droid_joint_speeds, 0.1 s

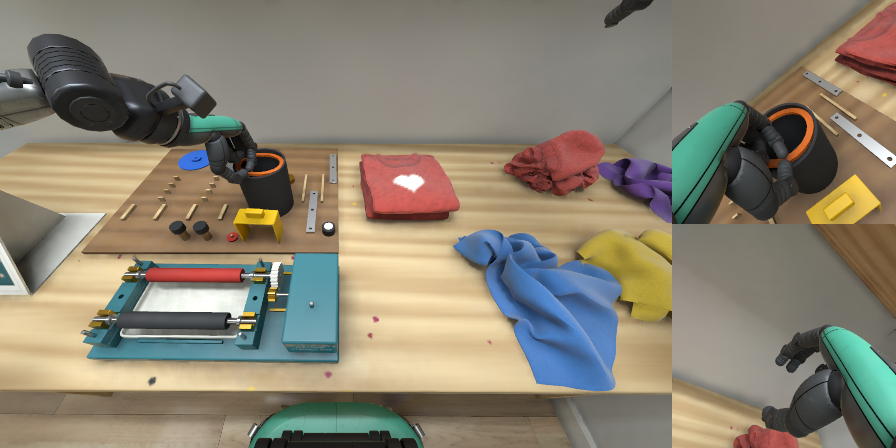R joints 96 67 -37 116 52 -87 43, 571 -322 353, 49 -9 -86, 85 -16 50, 48, tips 15 15 125, 24 78 126, 6 79 126, -10 40 66, -21 39 59. L joints 123 69 -100 122 76 -55 48, 537 161 118, 4 -18 -98, -96 25 -8, 0, tips 18 -36 106, 19 -53 109, 6 -44 65, -10 -42 58, -22 -41 52. Torso joints 142. Base. Head 0 34. Camera 201 0 373, 65 0 -76, 0 -100 0

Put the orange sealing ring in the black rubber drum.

[0.00, 0.00, 0.00, 0.00, 0.00, 0.00, 0.00, 0.50, 0.000, 0.000, 0.000, 0.000, 0.000, 0.000, 0.000, 0.000, 0.000, 0.000, 0.000, 0.000, 0.000, 0.000, 0.000, 0.00, 0.00, 0.00, 0.00, 0.00, 0.00, 0.00, 1.00, -0.001, 0.019, -0.002, 0.000, -0.009, 0.000, 0.000, 0.000, 0.000, 0.000, 0.000, 0.000, 0.000, 0.000, 0.000, 0.000, 0.000, 0.000, 0.00, 0.00, 0.00]
